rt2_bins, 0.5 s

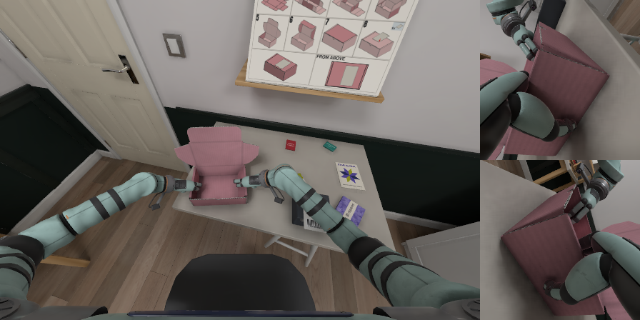R 447 -18 793, 37 21 -91, -5 98 21, 26, tips 13 27 103, 17 63 105, 4 68 105. L 437 189 779, 37 -18 -91, -5 98 -21, 5, tips 12 -28 104, 17 -45 105, 4 -47 105. Base. Head 0 47. Camera 116 0 1395, 61 0 -79, 0 -100 0

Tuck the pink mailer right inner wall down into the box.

0 129 127 127 128 128 128 242 128 135 126 128 122 126 128 124 127 128 128 128 128 128 128 255 128 128 128 128 128 128 128 128 128 128 128 128 128 128
